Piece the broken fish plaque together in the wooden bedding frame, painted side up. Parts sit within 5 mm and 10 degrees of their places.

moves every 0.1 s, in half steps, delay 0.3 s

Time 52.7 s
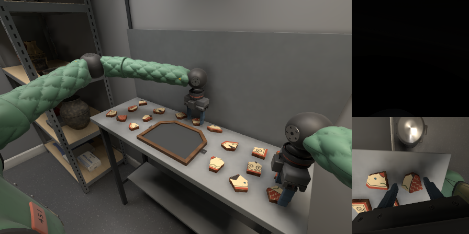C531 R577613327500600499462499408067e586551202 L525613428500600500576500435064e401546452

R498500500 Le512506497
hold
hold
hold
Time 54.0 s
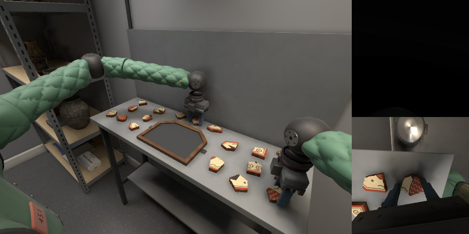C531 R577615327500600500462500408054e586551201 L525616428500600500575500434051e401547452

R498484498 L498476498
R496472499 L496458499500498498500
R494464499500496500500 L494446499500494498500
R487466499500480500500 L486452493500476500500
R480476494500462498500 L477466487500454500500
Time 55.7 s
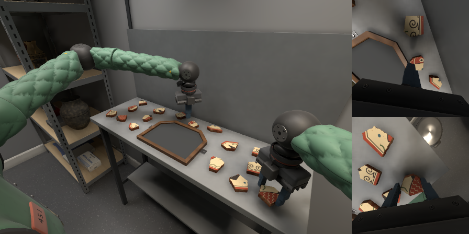C531 R567609324500600499531499405054e585551200 L516604423500600500598500521000e392536452

R491498498500484500500 L510496500500562500540
R487498497500480500500 L512496499500560500523
R487500497500482500500 L512498499500546500500e524512497
R491498498500488500500 L512502499500528500500e526510496
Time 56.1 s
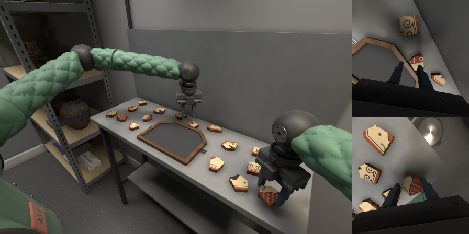C531 R566609324500600500534500406054e585551200 L516604423500600500600500503044e393538452

L513506501e526512496
R496496501 L513510501500502498500e524514497
L510510500
L508508500
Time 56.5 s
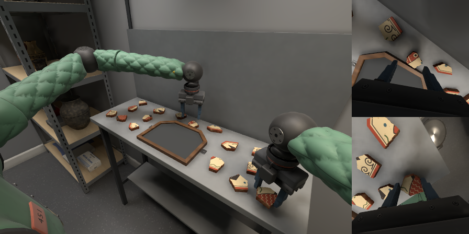C531 R564610324500600500545500411054e585551199 L519604423500600500595500470067e396539452

L504506499
R498496498
L498498500
hold
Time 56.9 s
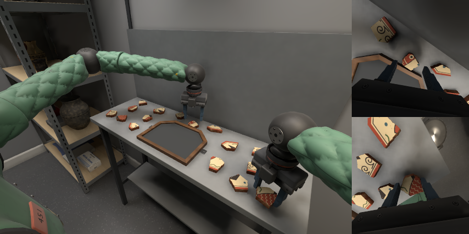C531 R564610324500600500546500411054e585551200 L522607424500600500595500468067e398541452

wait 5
R496500499 L498502498
R496504499 L496508499
R496510499 L496518501
R498512498 L498522500
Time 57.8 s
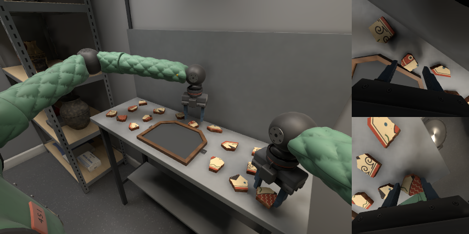C531 R564610324500600500546500411054e585551199 L523607424500600500595500468067e399541452

R498514498 L498526498
R498512500 L498522498
R496508501 L498516498
R498504498 L498506500
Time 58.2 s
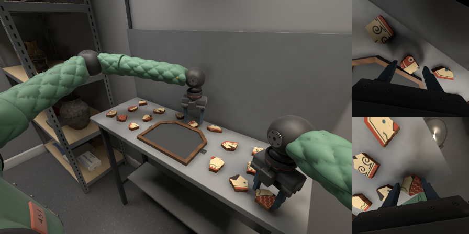C531 R564612324500600500546500411054e585552199 L522611424500600500595500468067e399543452

R498500498
R498498498 L498498498
R496498501 L498498498
hold
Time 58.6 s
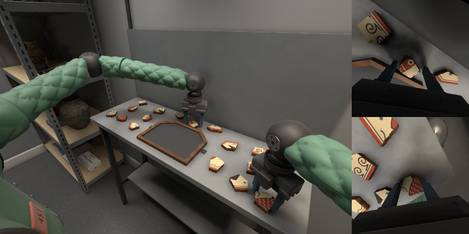C531 R564615324500600500546500411054e585553200 L523615424500600500595500468067e399546452

R498498500
hold
R498498500500500500510 L498496500500500500460
R498498498500500500506 L498496500500500500460
L498498498500500500460
L496498499500500500490
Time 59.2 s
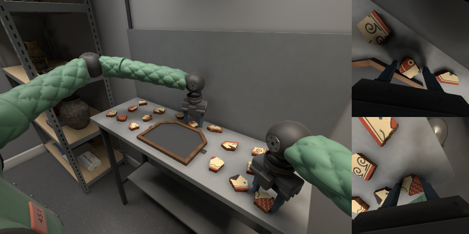C531 R564615324500600500546500411054e585553200 L523616424500600500595500468067e399546452

L496498499500500500490
L498498500500500500490
L498496500
R498488500 L498488498
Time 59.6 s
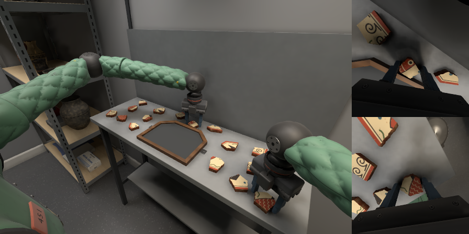C531 R564616323500600500546500411060e585553199 L522616424500600500595500468054e399546452

R498478500 L498476498
R496464501 L496458499
R495456505500498500500 L494448499500494500500
R491460526500496500500e510474539 L487454497500476500500e501478496
R487472554500492500525e519466568 L476468493500454500500e493478497
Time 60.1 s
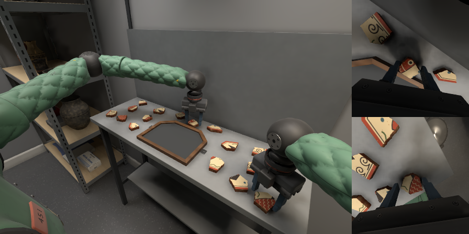C531 R564614324500600500546500411060e585552199 L523614424500600500595500468054e399545452

R479482582500486500500e524462601 L465482489500428500500e482482500
R475494602500484500500e525464622 L456492487500408500500e476488503
R473496612500482500500e521466635 L451494484500398500500e472484502
R472496615500482500500e515470636 L449496482500394500500e470482502
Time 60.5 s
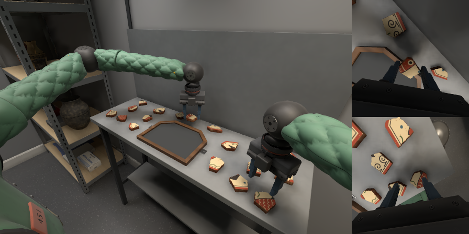C531 R563606330500600500549500413060e587547206 L520605423500600500599500486054e396539452

R473496612502482500500e509478633 L449498482500396500500e470486502
R473496612502482500500e504484630 L451496484500396500500e471484500
R473496612502482500500e498488629 L451500484500396500500e471486500
R473498612502482500500e491492629 L451502484500396500500e471488500
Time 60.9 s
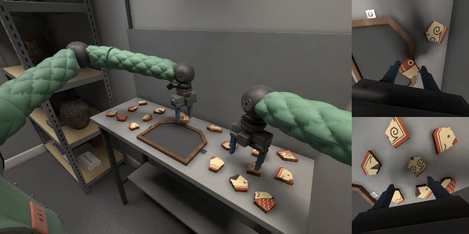C531 R557606356500600499561499421085e591539232 L509604419500600500577500564054e389534452

R471500619502480500500e486496632 L451508482500398500500e473490500
R471504621502480500500e480502633 L455512483500402498500e476494501
R472510617502482498500e477508628 L463512488500420500500e482496502
R476512604502484498500e474514614 L474506491498446500500e490502502
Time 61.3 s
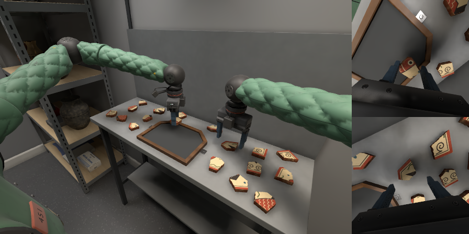C531 R552606381500600499571500430085e591535258 L499605416500600500510500599054e381529452

R481512582502486500500e475516593 L484502493500468500500e498504500
R486508558502490500500 L493500495500486500500e504506501
R492504530
R497500513502498500500
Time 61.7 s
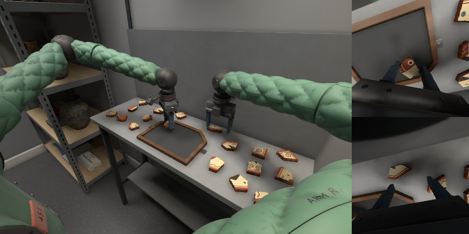C531 R547609405500600499580500440085e586535284 L492608414500600500459500591054e375527452

hold
hold
R500498498500500500500
hold
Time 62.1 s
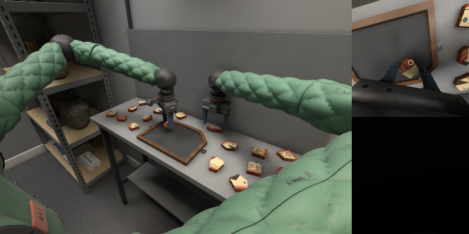C531 R545610412500600500582500443085e584536292 L492608414500600500456500590054e374526452

hold
R500498498 L502498498
R501498496
hold
L498496498
hold
